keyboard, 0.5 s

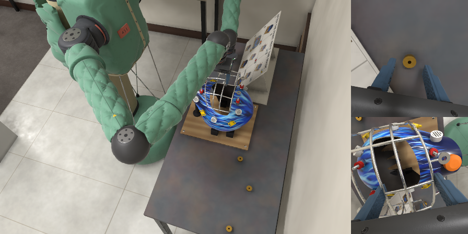R 79 996 801, -1 100 0, -95 0 33, 83. L 163 1283 1120, 0 100 0, -57 0 82, 48. Base. Camera 2044, -8 85 53, 100 10 0

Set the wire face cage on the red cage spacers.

R> d1 f12 w1 x10
